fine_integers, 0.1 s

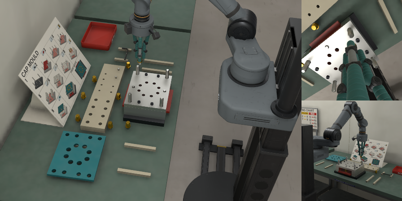R 500 -182 197, 1 0 -100, 10 -100 0, 17. Base. Camera 275 1214 1304, 9 -71 -70, -99 -16 4
50029,-18213,19671,31354,1513,215,1741,0,0,0

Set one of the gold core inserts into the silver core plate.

47216,-15093,18838,31353,1522,19,0,-1,-9,-1
